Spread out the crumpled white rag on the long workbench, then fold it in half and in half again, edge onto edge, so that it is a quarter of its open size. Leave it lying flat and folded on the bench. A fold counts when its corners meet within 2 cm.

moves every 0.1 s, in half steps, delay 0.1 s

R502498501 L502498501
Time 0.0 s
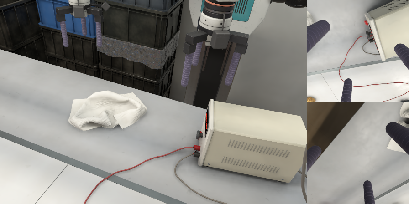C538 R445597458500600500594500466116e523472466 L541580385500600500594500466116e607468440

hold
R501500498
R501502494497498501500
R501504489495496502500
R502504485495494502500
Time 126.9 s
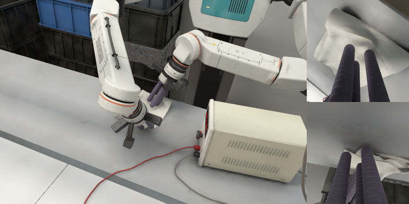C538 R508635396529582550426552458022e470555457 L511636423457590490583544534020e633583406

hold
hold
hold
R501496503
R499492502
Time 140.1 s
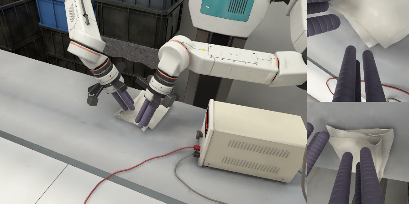C538 R494629407549587509415550484017e440552495 L503632390464591481584541536015e624575403

R511514501500494500500 L500514504
R504512500 L502514501
R505512498500500500500 L502512501
R505512498 L504508500
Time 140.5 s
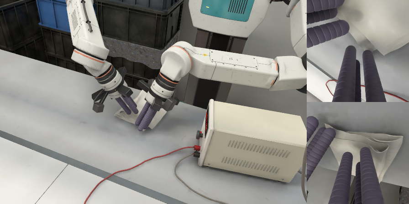C538 R496632407548587512416550479017e442554492 L502635391461590480583544535015e625578404

R504508500
R502508501 L502502501
R501508503
R498504503
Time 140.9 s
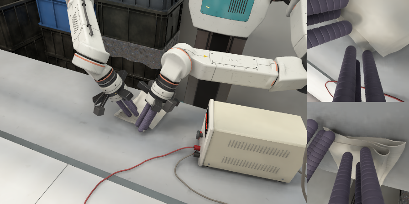C538 R497635407549586512416550479017e442555492 L502636391461590480583544535014e626578404

R494502506
R493502508
R492500509
R492500509
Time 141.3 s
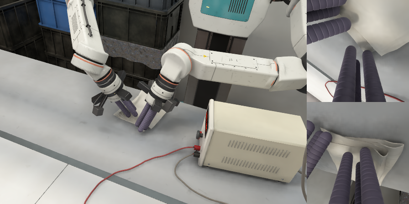C538 R496635408549586512416550479016e442555493 L502636391461590480583544535014e625578404

R493502508
R492502507
R491500508
R491500508
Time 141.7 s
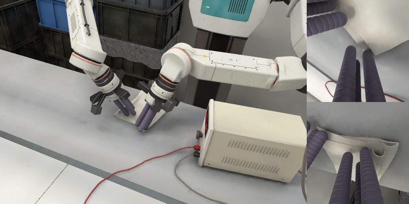C538 R494635409549586512416550479016e441555494 L502636391461590480583544535014e625578404

R492502509
hold
hold
hold
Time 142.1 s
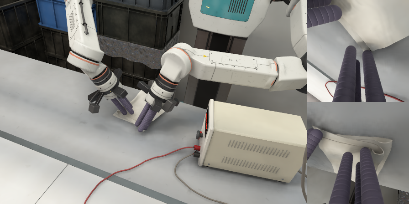C538 R493635410549586512416550479016e440555495 L502636391461590480583544535014e625578404

R495500504
R492500507
R491502508
R492502507
Re502510501
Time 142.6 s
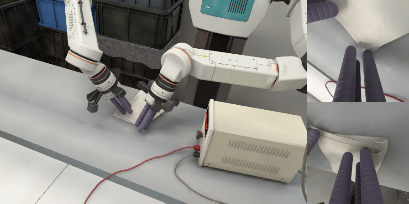C538 R491635411549586512416550479016e440555496 L502636391461590480583544535014e625578404

R498500503
hold
hold
L503498499
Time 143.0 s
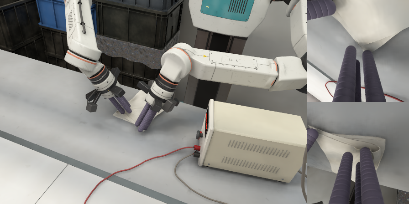C538 R491635411549586512416550479016e440555497 L502636391461590480583544535014e625578404

L503494499
L503492499
L502488501
L503484499
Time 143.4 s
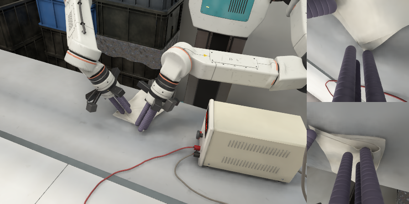C538 R491635411549586512416550479016e440555497 L502635391461590480583544535015e625578404

L503480499e501498498
L504478498e501498498
L505480498
L503484499
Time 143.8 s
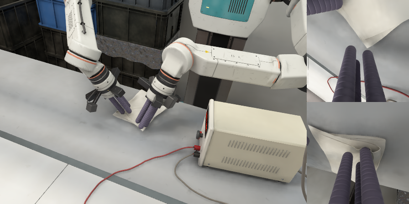C538 R491635411549586512416550479016e440556497 L503631390461590480583544535015e626577403

hold
hold
hold
R501502503 L495500513
R501504503 L488502525
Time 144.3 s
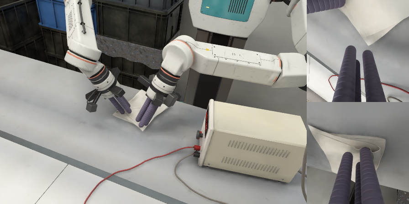C538 R491635411549586512416550479016e440556497 L503630390461590480583544535015e626575403

R501506503 L485504531
R501506503 L488504530e484510507
L494506519
R501506503 L498508508
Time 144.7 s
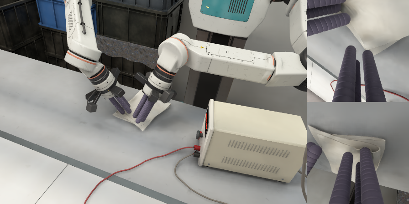C538 R491635411549586512416550479016e440556497 L500631396461590480583544535015e622576404

L498510503
L499510506
L500508504
L502506501
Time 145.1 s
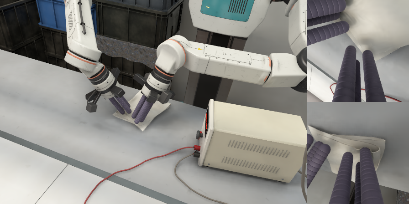C538 R491635411549586512416550479016e440556497 L499634397461590480583544535015e622578405

L502508501
L502508501
L504504498
L507500495
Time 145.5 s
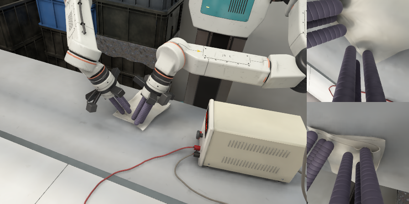C538 R491635411549586512416550479016e440556497 L499635397461590480583544535014e622578405

L508500493
L508500493
L508500493
L507500492e505508503
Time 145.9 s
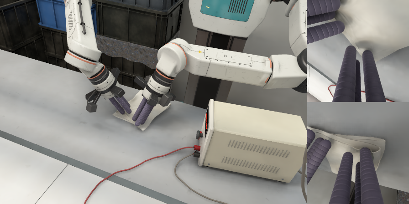C538 R491635411549586512416550479016e440556497 L500635396461590480583544535014e623578405

L506500494
hold
hold
hold
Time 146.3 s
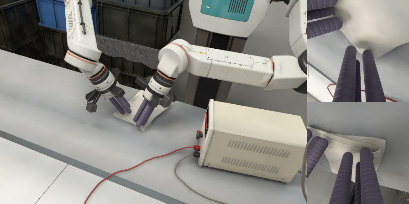C538 R491635411549586512416550479016e440556497 L500636395461590480583544535014e623579405

hold
L503502499
L503504499
L504504498
L506502497
L507502495
L507504495500500500503
L507502495500500500503
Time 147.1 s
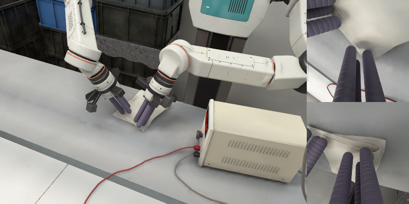C538 R491635411549586512416550479016e440556497 L501636395461590480583544535014e624579405

L507502495498500499503
hold
L506504497
hold
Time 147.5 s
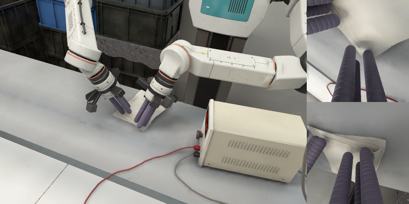C538 R491635411549586512416550479016e440556497 L501635395461590480583544535016e625579405

L504504498
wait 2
R500502504
R500498504
R501494503
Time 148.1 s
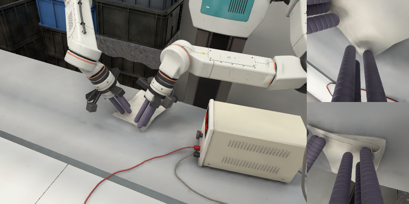C538 R491635411549586512416550479016e440556497 L501636395461590480583544535016e625578404

R499490502
R498484499
R496478495
R495476493
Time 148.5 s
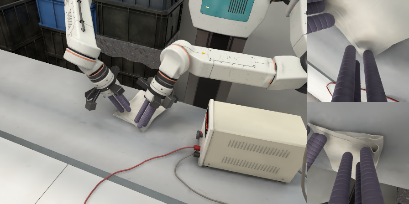C538 R490633411549586512416550479017e440555497 L502636394461590480583544535016e625578404

R494480494
R499486497 L503500499
L503496499
L503494499
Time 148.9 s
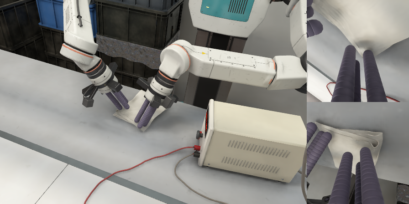C538 R489630410549586512416550479017e440553497 L502635394461590480583544535017e625578404

R502498501 L502490501
L502484504
L502478504
L502476504e498496499
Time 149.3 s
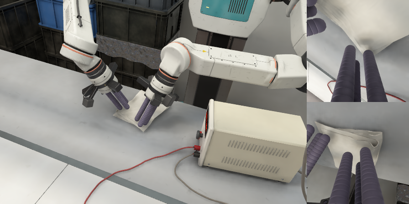C538 R489630410549586512416550479017e440553496 L502633394461590479583544535017e625577404

L502478504
L502488504
L502494501
hold
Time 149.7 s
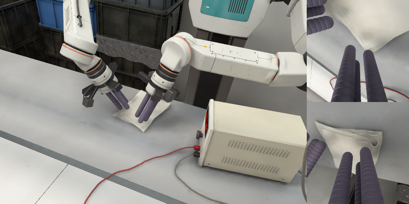C538 R489630410549586512416550479017e440553497 L502630395461590479583544535017e625576403

hold
R501502498498484499500 L498500503497490501500
R498506495497470498500 L494502503496478500500
R498510492497466498500 L492504502496474500500
R499510493498470496500 L492504502496478500500e470506508
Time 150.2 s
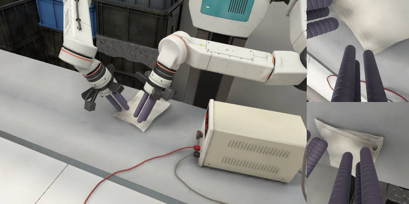C538 R488631409548586518421551466017e441553493 L501630395464589474579544543017e623575404

R503512495498482496500 L494506506497486498500
R505512498498492499500 L495508504498494499500
R505512503 L498504503
R503512502
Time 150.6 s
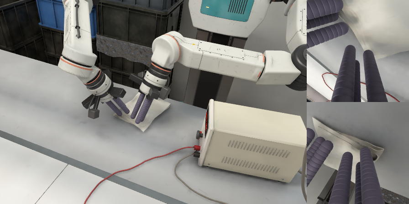C538 R488634408547585523427552456017e444555488 L499632395467589469575545549017e618576405

R502510501
R502508501 L502498501
R502506501
hold
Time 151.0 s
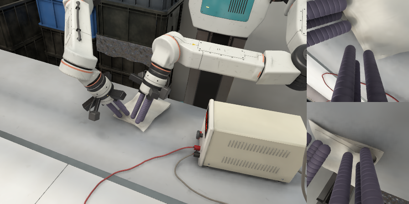C538 R488636408547585523427552456016e444556488 L499632396467589469575545549017e618576405

hold
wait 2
L502504501
L499510502
L499512502
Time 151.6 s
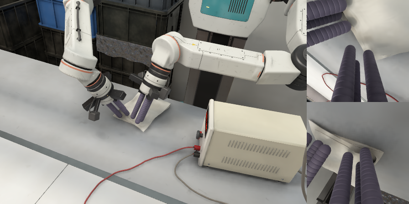C538 R488636408547585523427552456016e444556488 L499633396467589469575545549017e618576405

L502508501
L503506499
L503506499
L505504498
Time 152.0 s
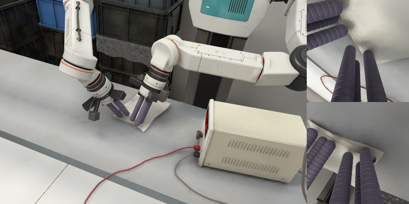C538 R488636408547585523427552456016e444556487 L499635396467589469575545549017e618577405

L508502498
L511502497e508508502
L512502495
L512502495
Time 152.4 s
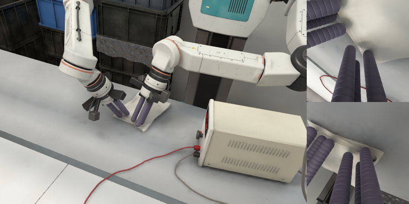C538 R488636408547585523427552456016e444556487 L500635395467589469575545548016e619578405

L511502497500498500500
L508502498
hold
hold
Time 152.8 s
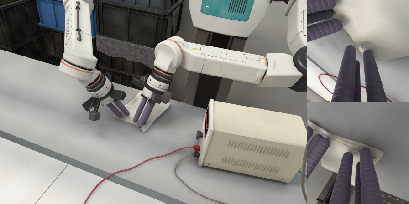C538 R488636407547585522427552456016e444556487 L501635395467589469575545549016e620578405

L504500498
L504496498
L504494500
R502504504 L502490501
R502498504 L502478501
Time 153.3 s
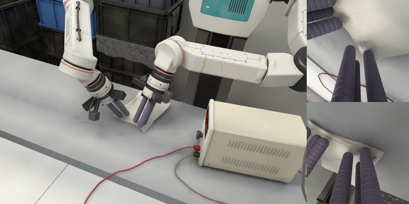C538 R488636407547585523427552456016e444556487 L501635395467589469575545549017e620577405

R503490502e502504497 L503466502498502499500
R505486498e504504493 L509466505497508501500
R505484496 L512474511497516501500
R507484492 L521480516494524499500e528500495
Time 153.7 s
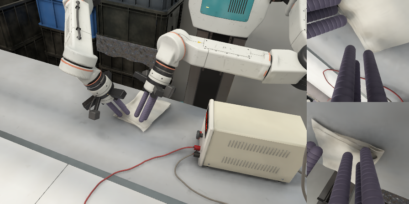C538 R489634407547585523427552456017e444556488 L502629395466589469577546545017e621575404

R509486489 L525484521491530500500e537504496
R509488489 L526488524490532501500e541502496
R509490489 L527488522490534501500e543500497
R509490489 L528490523490534501500e543500497
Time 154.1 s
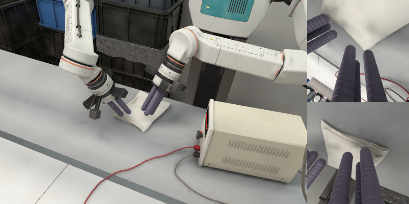C538 R490631405547585523427552456017e445555486 L507626399459587472585548523017e629574402

R509490489 L528490523488532500500e540500498
R509488489 L526488524488532500500e539498499
R509488489 L526488524487532502500e541498500
R509488489 L528490523487532502500e543498501
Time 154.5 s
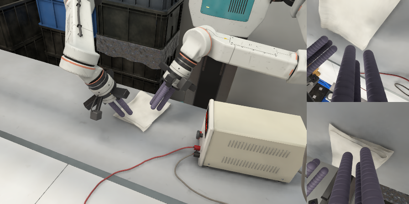C538 R491629402547585523427552456017e446555483 L513623404451584475587549497017e639574401

R508490491 L527492522486532501500e543498501
R507492492 L526494519486532501500e542498503
R506494494 L526498519487532502500e543500506
L527502518487532502500
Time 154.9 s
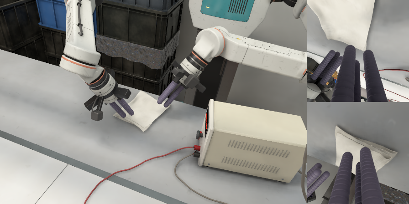C538 R493628399547585523427552456017e448554481 L518622409445581479582549470017e649573402

L525504517486532504500
L524506514486532504500
L524508514486532504500
R502498501 L526508515485532506500e545502514
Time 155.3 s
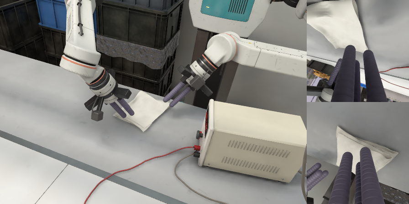C538 R493628399547585523427552456017e448554481 L524624412438577485571546446017e658572403

L526508515485532506500e545502514
L526508515485532506500
L523506516484532507500
L523506516484530507500
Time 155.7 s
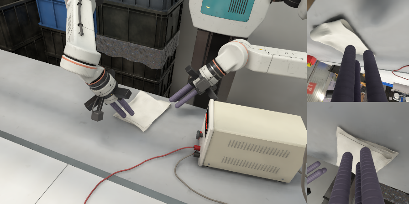C538 R493628399547585523427552456017e448554480 L529626415432573493553541426017e668572406

L526508515483530506500
L524508514482530508500
L524508514481528510500
L526506515481528510500
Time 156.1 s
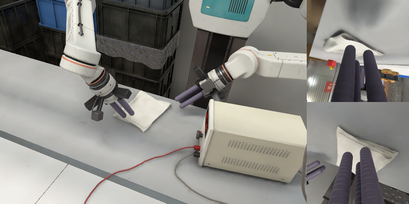C538 R493627399547585523427552456017e448554480 L534628418427568499532533411017e677570408

L525508517481528510500e532494516
L524508514481528510500
L524506514482526511500
L514502508489516507500
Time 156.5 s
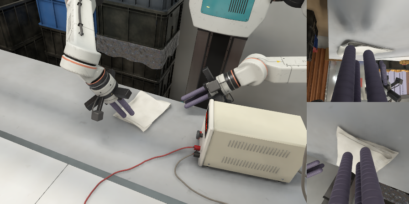C538 R493627399547585523427552456017e448554480 L540629420422563505510520403017e684568412

hold
hold
hold
hold
hold
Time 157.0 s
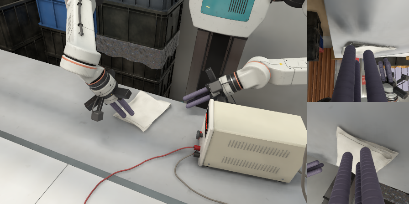C538 R493628399547585523427552456017e448554480 L541630421421561507505518402017e686566413

L500500504
hold
L500500504
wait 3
L499498522
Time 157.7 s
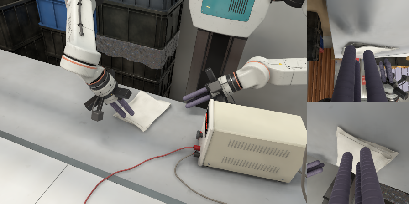C538 R493628399547585523427552456017e448554480 L541630421421561507505518402017e686567413

L499498543
L496496551
L497498549
L497500549
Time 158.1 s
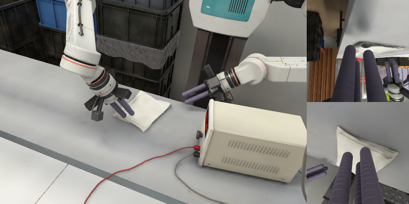C538 R493627399547585523427552456017e448554480 L540630428421561507505518402017e686570414

L498498545
L499498527
L500498512
hold
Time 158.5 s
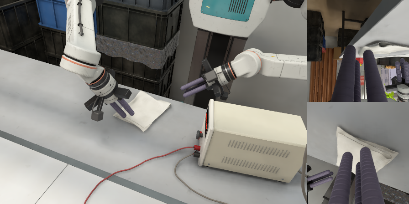C538 R493627399547585523427552456017e448554480 L540630437421561507505518402017e685575415

hold
R485474510 L510472499499500493500
R469450519499500502506 L518444496499500486506
R458440525497502505500 L520434497498500483500e495450476
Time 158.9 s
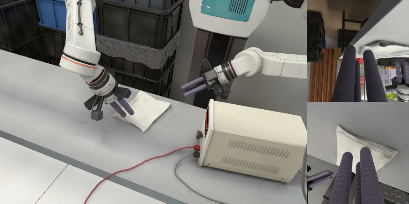C538 R492626400547585523427552456017e447553481 L541628437423563507506518402017e685573414

R456446528498504508532 L521438496498500483532
R452448528499506511500 L524440495498500483500
R449450529498508512536 L526444494499500481535
R445454533495510513500e477478549 L527448492499502481500
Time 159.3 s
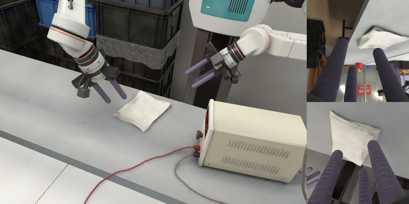C538 R482614405542589520422546457049e442545490 L545614435431572505508515402049e685561410

R443456536494512515535e478482552 L528450491499502481535
R443454536496512516500e480482551 L529450493498500478500
R447456532494510515500 L526452494497500480500
R469476519497506510500 L516470495500500488500
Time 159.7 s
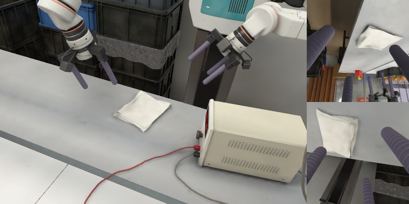C538 R469604413533593512414535463100e437540503 L552603433443582505510513401100e683548407

R492492507
hold
R503498499
hold
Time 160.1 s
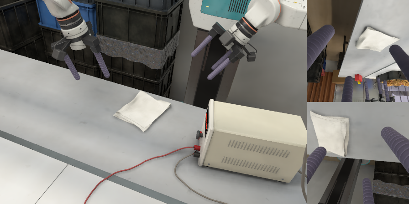C538 R465601415530595510412531465100e436539507 L553599433447585505511512401100e682544406

L502498504
hold
R501496503
hold
